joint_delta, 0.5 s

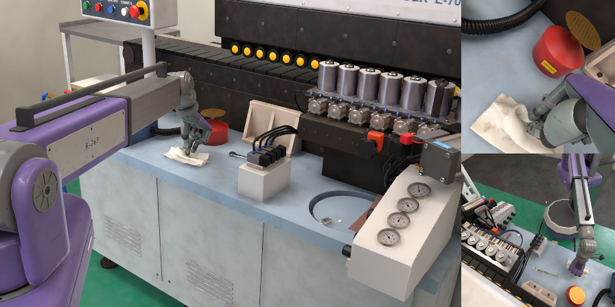R joints -71 83 303 -10 -63 27, 337 788 56, -17 -18 -97, 66 71 -25, 0, tips 15 41 123, 23 51 120, 6 50 124, -8 29 64, -17 31 57. Torso joints 491. Camera 297 -590 669, 11 90 -41, 99 -11 2

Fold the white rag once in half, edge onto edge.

R496494491466552521500t500498499i501506501m500506499r499502514l500501510
